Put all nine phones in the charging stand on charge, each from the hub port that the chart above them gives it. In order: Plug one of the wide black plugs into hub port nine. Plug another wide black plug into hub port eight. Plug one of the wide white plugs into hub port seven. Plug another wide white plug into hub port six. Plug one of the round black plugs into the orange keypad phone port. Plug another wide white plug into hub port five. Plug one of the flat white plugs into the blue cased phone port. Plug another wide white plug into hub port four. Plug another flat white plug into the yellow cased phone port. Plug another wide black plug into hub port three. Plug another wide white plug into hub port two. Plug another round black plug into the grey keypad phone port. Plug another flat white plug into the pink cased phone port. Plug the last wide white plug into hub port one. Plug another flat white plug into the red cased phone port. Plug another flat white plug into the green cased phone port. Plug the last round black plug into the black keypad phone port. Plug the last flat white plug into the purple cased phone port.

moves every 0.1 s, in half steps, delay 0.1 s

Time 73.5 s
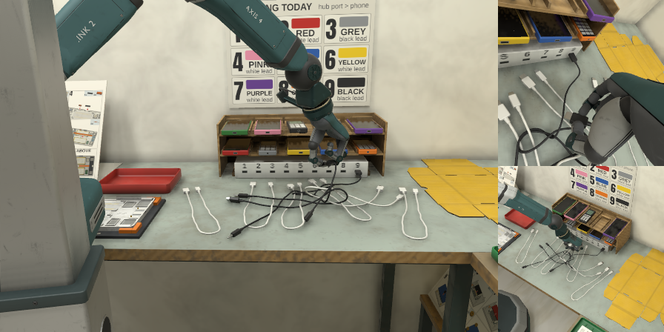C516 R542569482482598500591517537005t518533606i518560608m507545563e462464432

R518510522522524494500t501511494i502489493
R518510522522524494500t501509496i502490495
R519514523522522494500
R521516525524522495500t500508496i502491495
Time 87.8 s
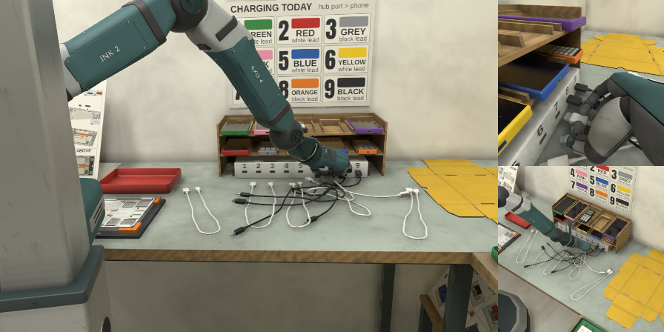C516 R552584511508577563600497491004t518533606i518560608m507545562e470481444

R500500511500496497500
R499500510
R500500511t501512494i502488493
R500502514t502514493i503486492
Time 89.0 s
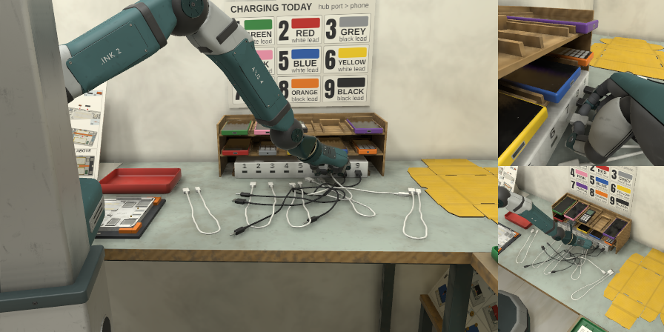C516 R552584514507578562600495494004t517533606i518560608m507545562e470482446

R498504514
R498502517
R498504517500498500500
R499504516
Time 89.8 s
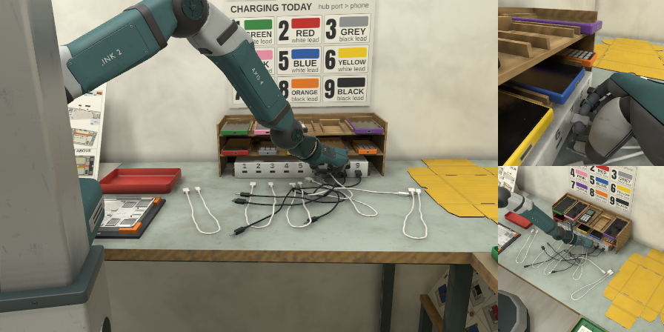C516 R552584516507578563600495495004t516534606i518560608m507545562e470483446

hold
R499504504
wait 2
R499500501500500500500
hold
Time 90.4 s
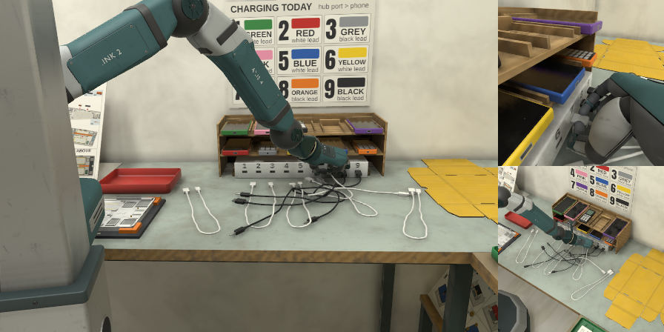C516 R552584516507578563600495495004t517534606i518560608m507545562e470483446

hold
hold
R500500500
hold
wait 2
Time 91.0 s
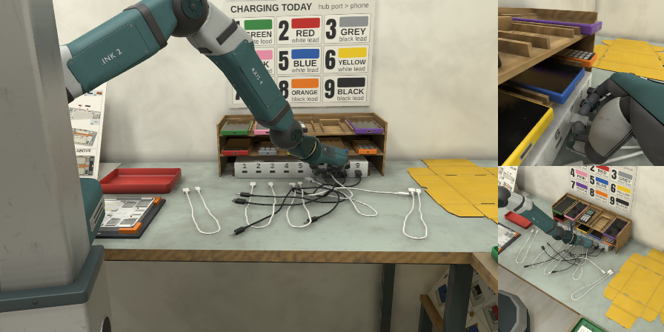C516 R552584516507578563600494495004t517533606i518560609m507545562e470482446

Rt503515492i503485491
Rt501505498i501495498
Rt500499500i500501500
Rt499496502i498504500
Rt499495501i499505500
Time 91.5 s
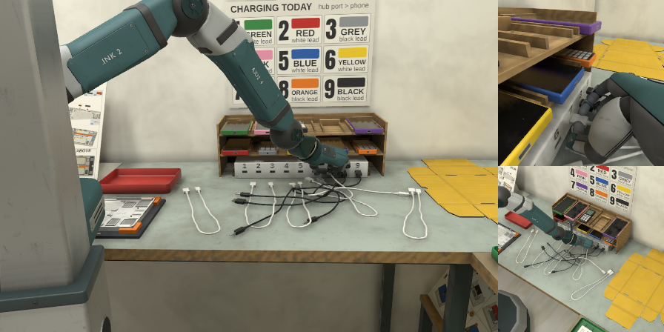C516 R552584515507578563600494495005t517533607i519560609m507545562e470482446

Ri499504500
Rt500499499i499503500
hold
R500498500
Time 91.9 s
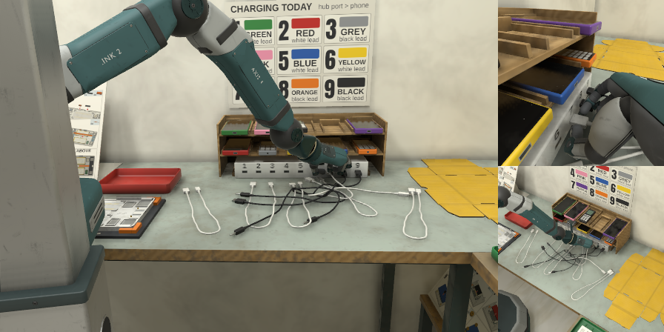C516 R552583515507578563600494495011t517529607i517565609m507545562e470482446

R500492500i500502500
R499484499500500503500
R497476494499502504500m500499504
R493472487500502506500i500499500m500499506
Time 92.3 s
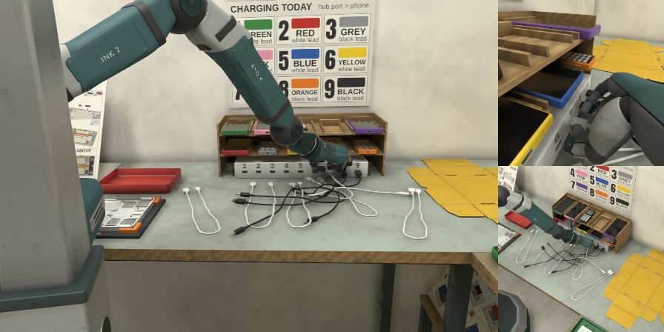C516 R552581515507578562600496495012t517529607i517566609m507545563e470481446

R472484477502504504500i500499499m499500507
R452498469503502503500m499500506
R438506464503502503500m500500506
R435508464503502503500
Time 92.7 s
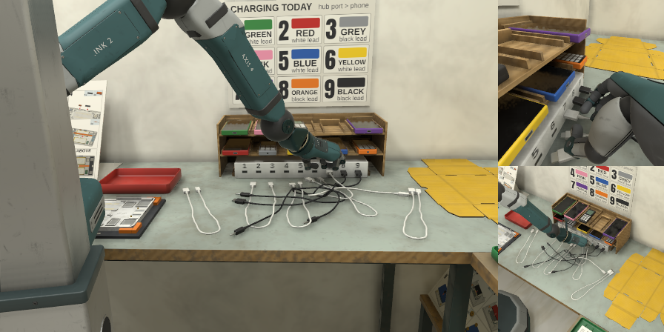C516 R545579510506577563600498493011t517529607i517566608m506544571e466475443

R447506469503502503500m500500502
R460504479m500500501
R478502491
R493502499
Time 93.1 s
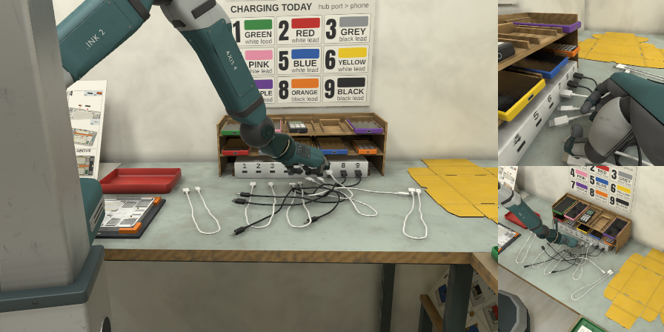C516 R535580504506576565600500491011t517529607i517566608m506544574e462469441

hold
hold
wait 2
Rt506502501i500503501m500500502
Rt527515502i498518510m499502518
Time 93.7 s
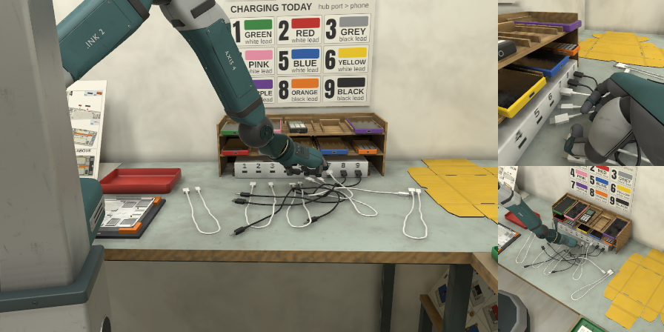C516 R534580504506576565600500492011t517529607i517566608m506543574e462469441

Rt543533494i501547508m497534548
Rt543549481i504564494m497587541
Rt521556469i507557480m499605508
Rt494548469i509532481m501578480
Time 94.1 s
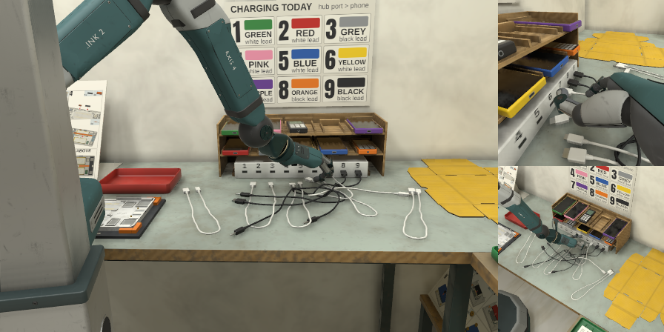C516 R534580504506576565600500492029t566566599i519621613m503598627e462469441

Rt491527480i506509492m501525487
Rt496509492i502496504m500504497
Rt500492505i495476520m499478513
Rt493477513i491446528m500426511
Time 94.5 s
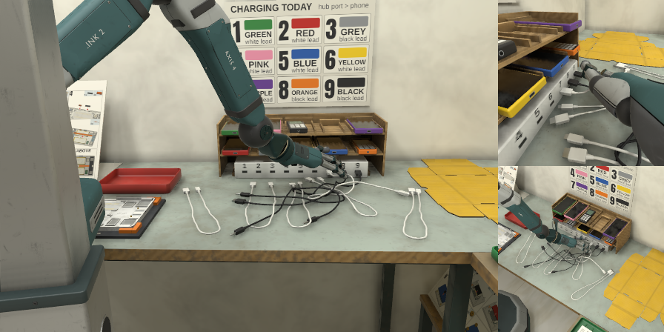C516 R534580504505576565600500492026t561601574i525637603m504646610e462469441

Rt480463513i493418519m502406481
Rt468456502i498430506m503425454
Rt472466495i501459497m503466458
Rt480477493i501486497m501492480
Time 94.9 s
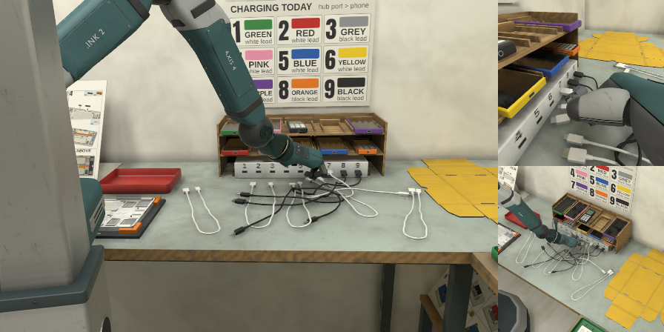C516 R534580504506576565600500492000t536561586i517556627m506547588e462469441

Rt490489497m500498493
Rt496498498i500498499m500500495
R506498503494498500500t498499499i500498499
R517498508487494502500t499499499
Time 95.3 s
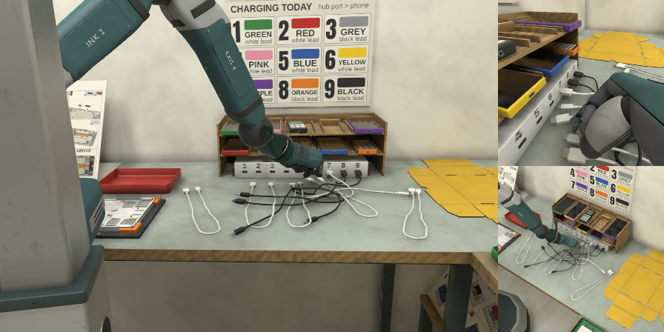C516 R534580504506576565600500492000t523545582i517549625m506544576e462469441

R530498515480488501500
R537498519473482499500
R536502517473482499500
R530510512479484499500i500502501
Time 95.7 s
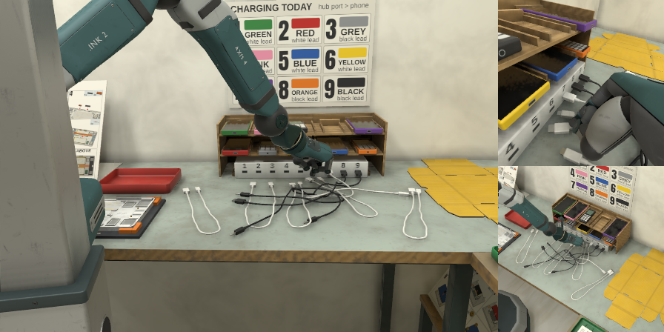C516 R541580507499586551600500502000t522544581i518546624m506544574e464471441

R520516508487488499500
R510520504493494499500
R506516500
R507510498500502500500
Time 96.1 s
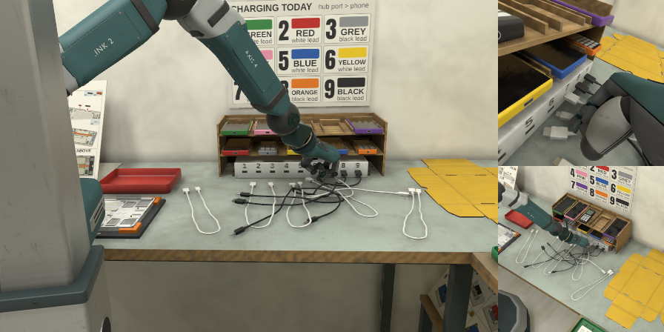C516 R544584508496590543600500509000t522544581i518548625m506544574e467475443

R510502501
R510502501
R511502500i499502501
R511500500500502500500
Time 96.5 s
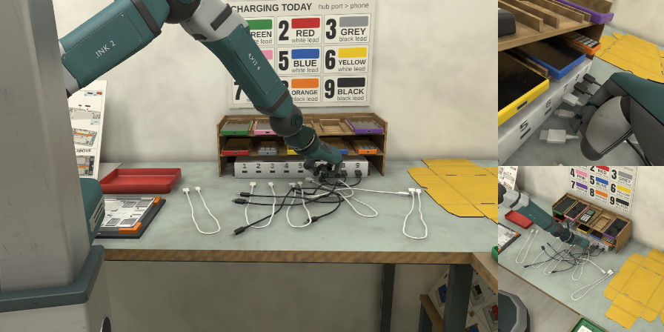C516 R546584508496590543600500508000t522544581i518546624m506544574e468477443

R513498501i499503501
R510496501i499502501
R503494500
R500490500
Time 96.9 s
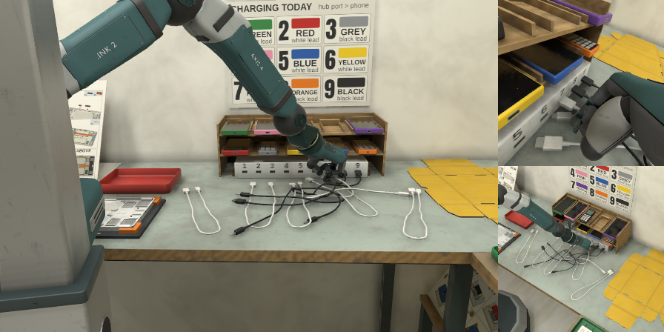C516 R548584508496590543600501508000t522544581i517548625m506544574e469478443

R500486500
R500484500
R496480499
R489478498
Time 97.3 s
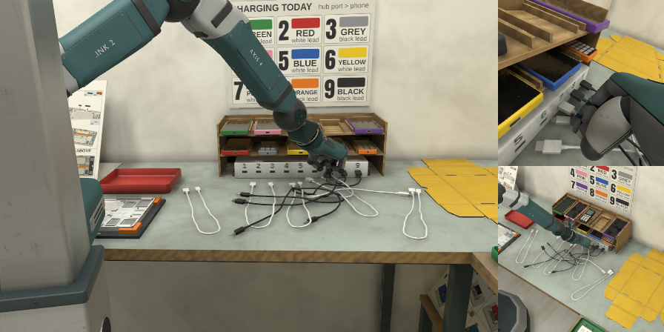C516 R548581508496590543600500508000t522544581i517548625m506544574e468476443

R480484495503500500500i500499500
R471488492
R464492491503502500500
R462494491504502501500
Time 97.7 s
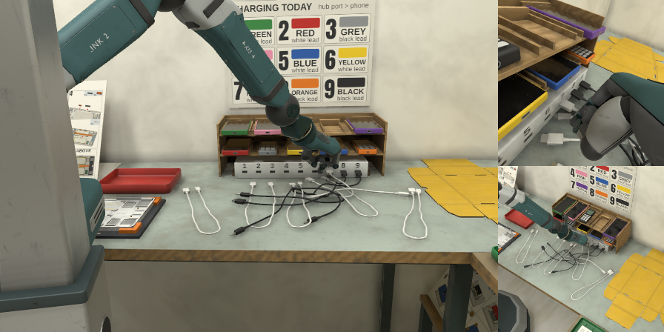C516 R543578507497589545600500507000t522544581i517547624m506544574e465472441

R462494491
R464492491503500500500
R467494491503500500500
R473496494
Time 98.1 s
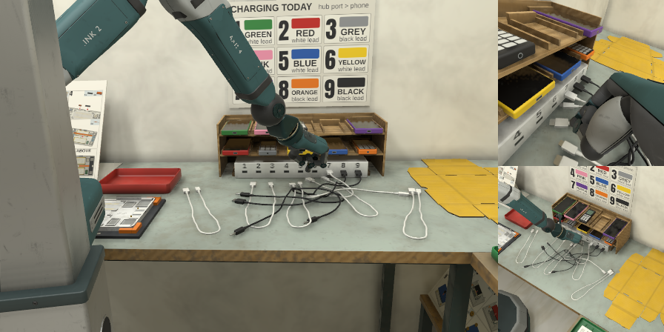C516 R535576505497588547600500507000t522544581i517547624m506544574e461467440

R481496496501500501500
hold
hold
hold
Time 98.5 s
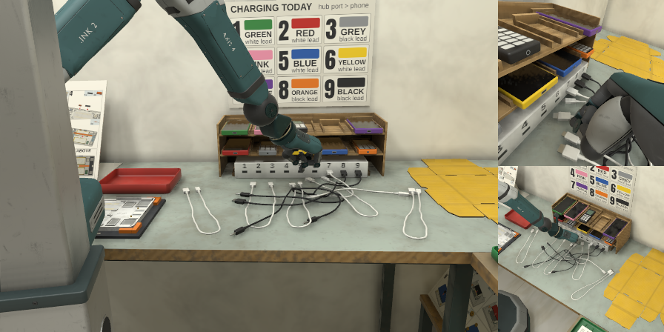C516 R532575504497588548600500506000t522544581i517547624m506544574e459465439

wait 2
Rt499500503i499505502
Rt499498517i498520504
Rt496481538i497537504
Rt495453540i499547500
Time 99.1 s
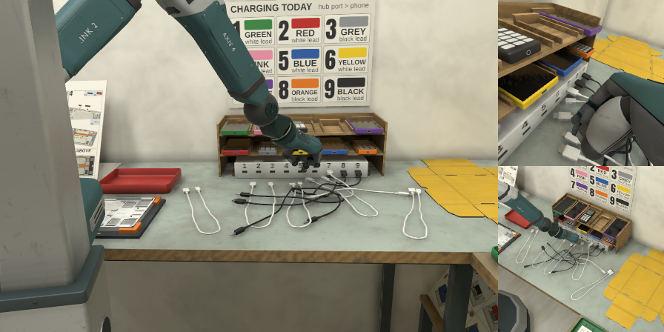C516 R532575504497588548600500506000t521544591i516558627m506544574e459465439

Rt495449526i500540496
Rt498464507i501524495
Rt499483498
Rt500492498
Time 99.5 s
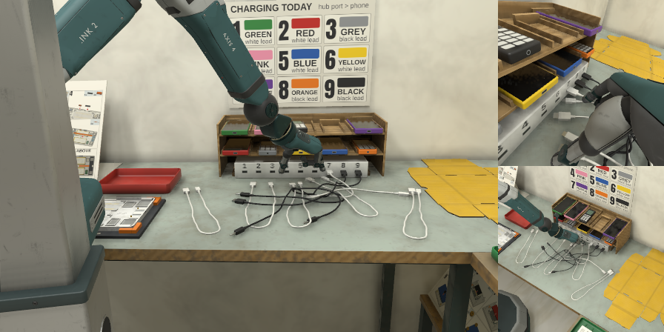C516 R532575504497588548600500506064t516494625i515602625m506544574e459465439

hold
hold
Rt500513501i500489501
Rt500516500i500487501
Rt500514498i500488500
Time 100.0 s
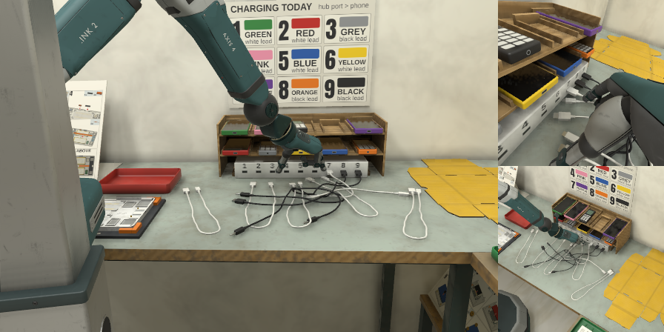C516 R532575504497588548600500506067t516491624i516602625m506544574e459465439

Rt500510492i500490490
Rt500512485i500489484
Rt500510485i500490483
Rt501511489i501491490
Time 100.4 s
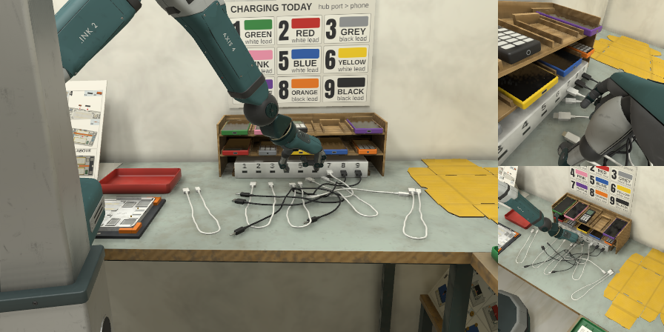C516 R532575504497588548600500506038t516510617i516582617m506544574e459465439

Rt501511495i501490496
Rt501511499i501488500
Rt500503499i500498499
Rt499497500i500499500
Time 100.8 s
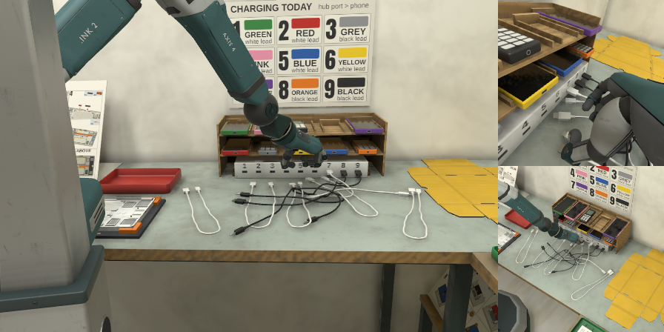C516 R532575504497588548600500506019t517523607i517570607m506544574e459465439

Rt500503500i500499500
Rt500503499i501490498m500500498
Rt500498500i500498500m500499500
Rt501503500m500500501
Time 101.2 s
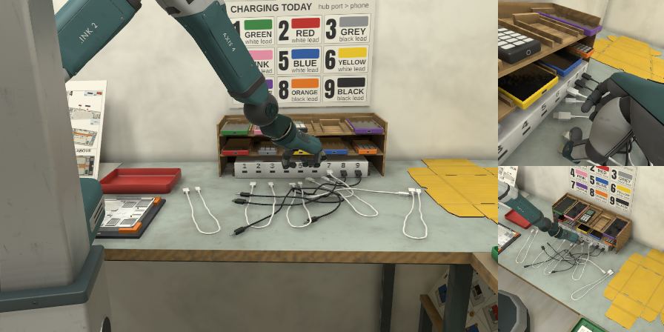C516 R532575504497588548600500506015t517526606i517567607m506544574e459465439

Rt501508498i501495498m500500499
Rt501501500i500499501m500500501
Rt500502499i500497499m500500499
R501502501t500499501i499503502m500500501
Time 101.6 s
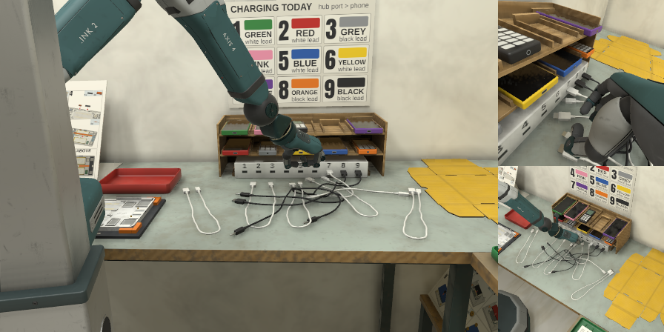C516 R532575504497588548600500506008t517530605i518562606m506543573e459465439

R506506503
R511510505
R513512507
R511510505
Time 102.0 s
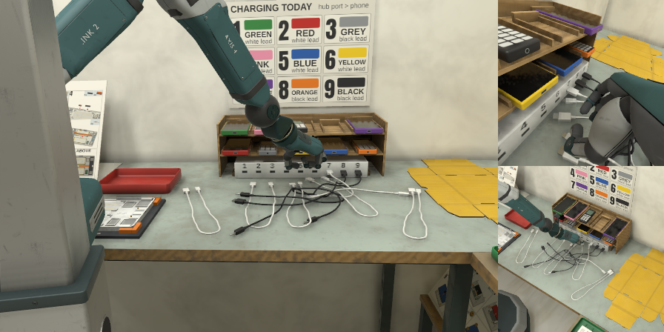C516 R533577505497588548600500506010t517529606i517565608m506543574e460466440

hold
hold
hold
R506512511504502498500t500497500i500502499
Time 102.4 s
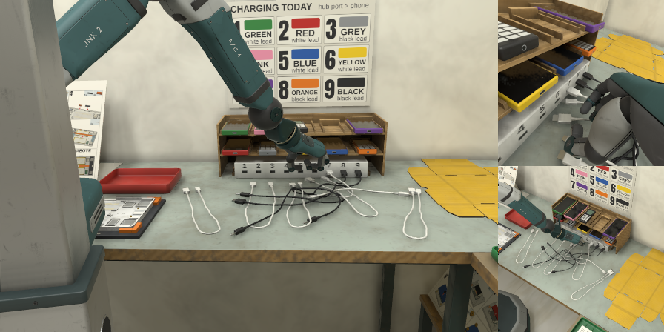C516 R535578505497588548600500506010t517529606i517565608m506543574e461468440

R513524524508504500500
R515534531507504501500i500502500
R514536529507502501500
R508534521506502500500
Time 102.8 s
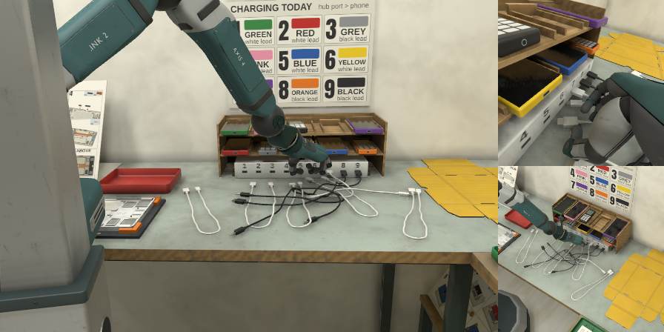C516 R537582510498586552600500504014t517527606i517567607m506543574e464472443

R502528513
R500516506501500499500
R500506500
hold
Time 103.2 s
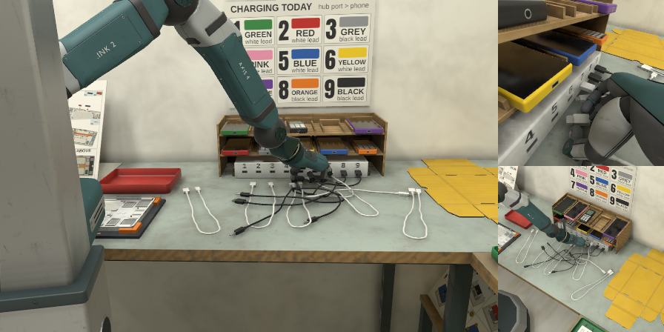C516 R538588513498584554600500504014t517526606i517567608m506543574e466478446

hold
Rt500505500i500495500
hold
hold
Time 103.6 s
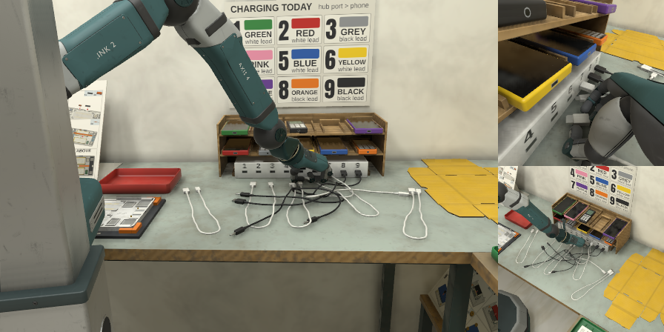C516 R538588513498584554600500504014t518526606i517567608m506543574e466478446

Ri501495500
Ri501495500
Rt500502500i501495500
R499500499t500501499i500497498
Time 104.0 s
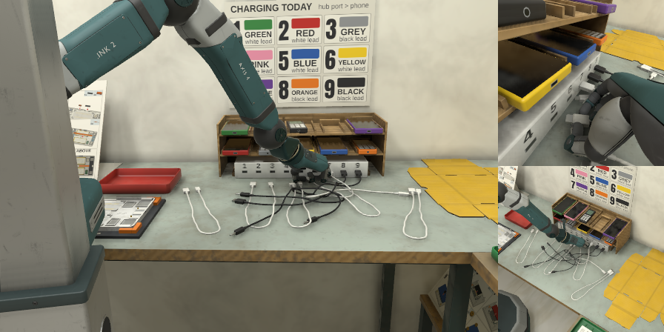C516 R538588513498584554600500504006t518531606i518561608m506543574e466478446

R500494497t500509495i501491494m500500497
R503488494500502500500t501516491i503486490
R505484486t501512494i502490494m500500497
R508482480500504500500t500509496i501491496m500500497
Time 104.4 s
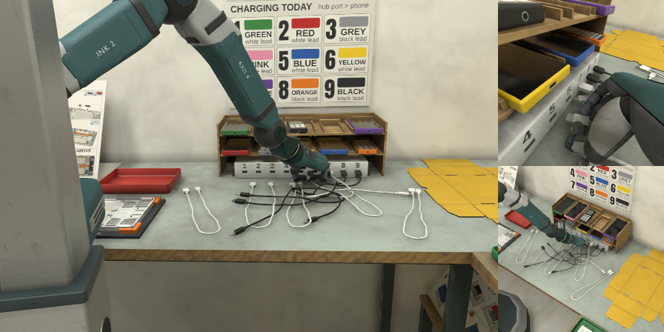C516 R538587512498584554600500503005t518532606i518559607m506543572e466477446

R509484478500504500500i502491496m500500497
R506488479500504500500m500500497
R504492487m500500497
hold
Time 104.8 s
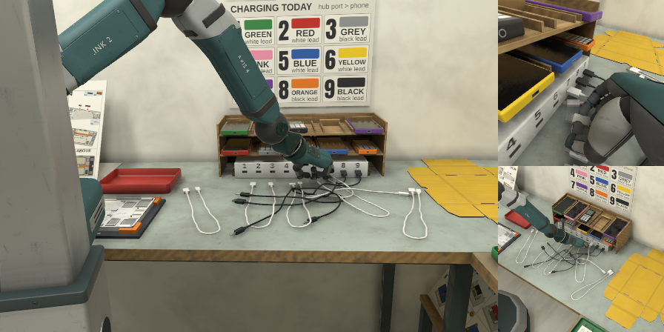C516 R540584508500584554600500500004t518533606i519560608m506544568e465474443

Rm500500497
hold
R501500496
R509498476503506500500m500501498
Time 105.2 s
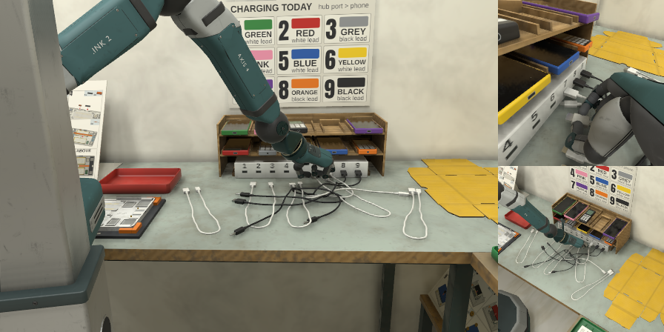C516 R540584507500584554600500500004t518533606i519560608m506544565e465474443

R516496454504512501500
R515496446504512501500
R515494449503512500500
R509498467
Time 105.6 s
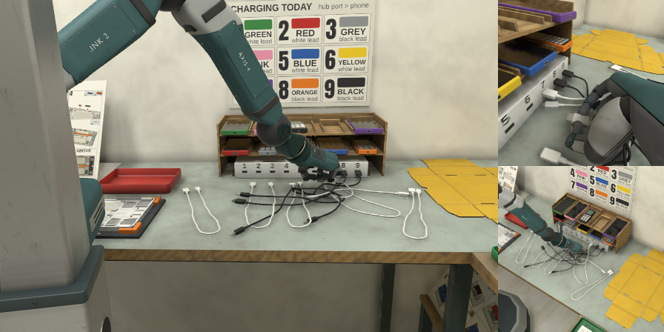C516 R543583498504583556600500492005t518533606i519560608m506545563e466472439

R504500487
hold
hold
B505500500
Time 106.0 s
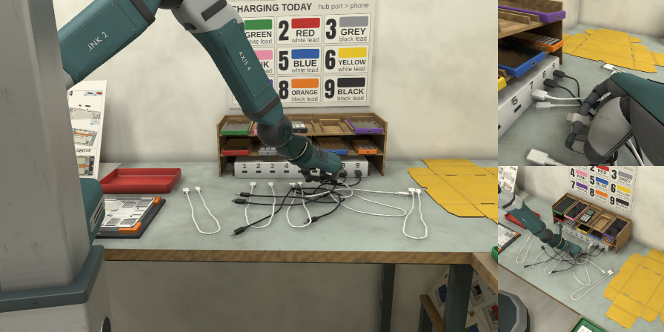C516 R544583495505583556600500490005t518533606i519560608m506545563e466471438

B517500500
B530500501
B537500501
B534500500
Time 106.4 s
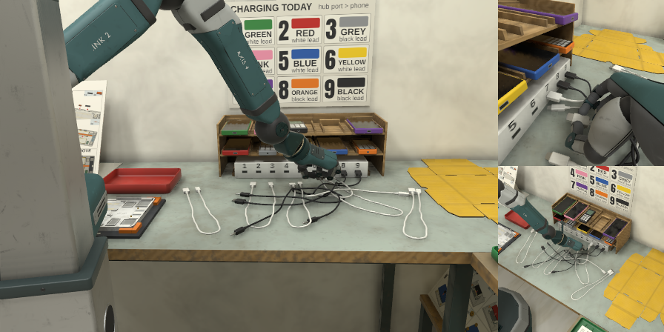C516 R542583504505583556600500491005t518533606i519560608m506545563e465471444

B520500500
hold
hold
hold
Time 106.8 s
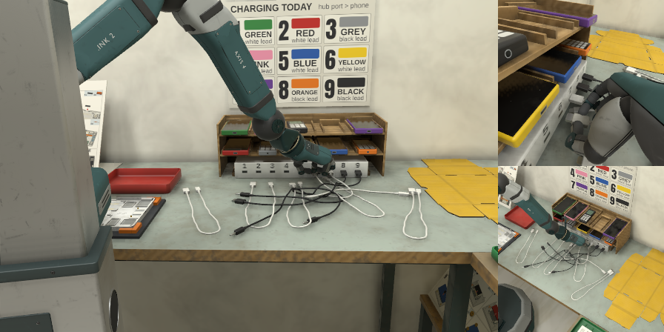C516 R541583511505583556600500491005t518533606i519560608m506545563e464471454

R500500503501500499500
hold
hold
hold
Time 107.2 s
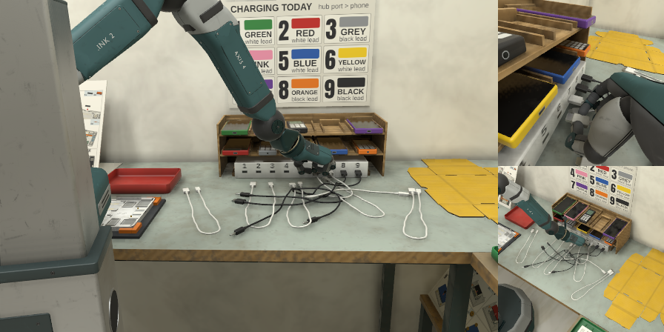C516 R542582511506582557600500490005t518533606i519560608m506545563e464471453

hold
R503506500
R504514498501502501500
hold
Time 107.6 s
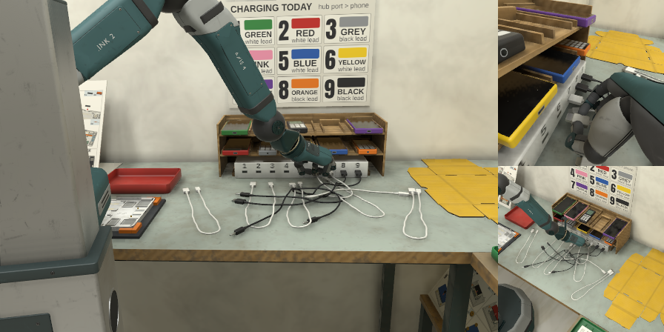C516 R542583511506582556600500490005t518533606i519560608m506545563e464472454

R501502499
hold
hold
R503502506
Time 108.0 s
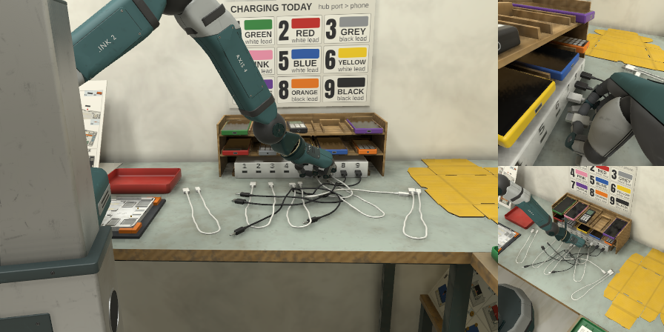C516 R542584511506582557599500489005t518533606i519560608m506545563e465472454

R505502510503500500500
R505502513
R503502511
R503502511t500510495i501489495
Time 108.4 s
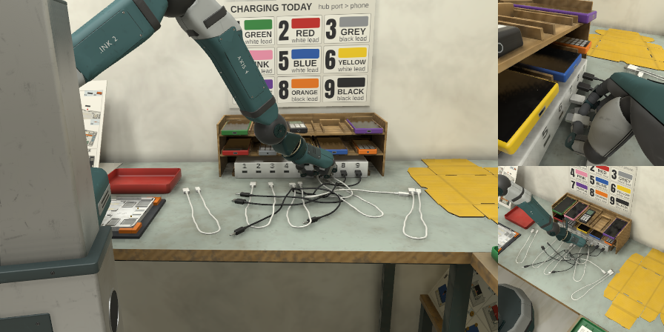C516 R543585512506581558599500489005t518533606i519559608m506545563e466473455

R502502516t501512493i502487493
R499500516500498500500t501515492i503485492
R498500520t501517490i503484490
R498500523500496500500t501519489i504482489
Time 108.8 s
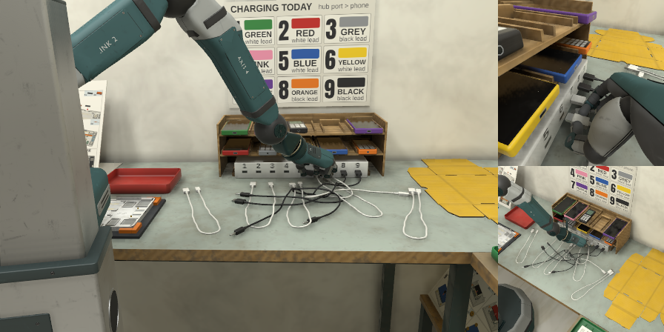C516 R543584513506581558599500489005t519532607i518559608m506545563e466474455

R499500524t501520488i504481488
R501502525i504481487
R499502524
hold
